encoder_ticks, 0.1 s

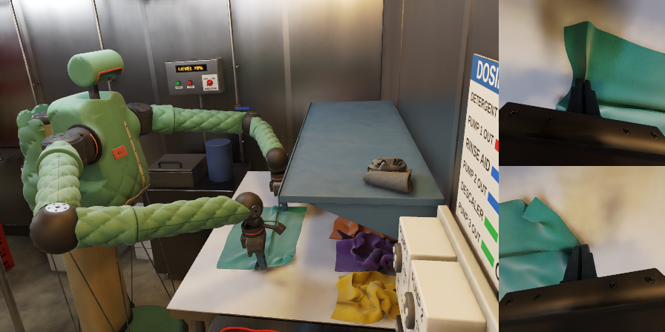R joints 86 56 -98 105 -98 71 -140, 788 -307 924, 13 9 -99, 18 -98 -6, 3. L joints 77 38 -86 105 73 -86 71, 772 101 922, 10 0 -99, 7 -100 1, 2. Torso joints 704. Base. Camera 1104 -1336 1646, -29 89 -34, 96 28 -8
3030,2686,935,3240,936,2859,453,3,2927,2480,1065,3240,2881,1070,2859,2,704,0,0,2048

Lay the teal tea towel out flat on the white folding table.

3032,2689,932,3238,928,2865,450,0,2928,2480,1064,3240,2880,1066,2857,0,704,0,0,2048
